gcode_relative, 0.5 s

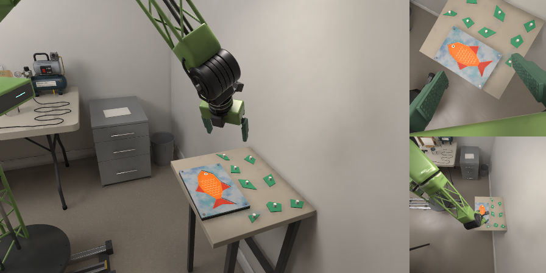R 988 -98 324, 21 47 -86, 93 -36 3, 104. Base. Camera 932 -793 695, -1 87 -49, 100 5 6

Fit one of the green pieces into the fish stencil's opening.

G91 G1 X48.6 Y-7.7 Z-17.6 A4.1 B0.5 C-6.9 S104.0
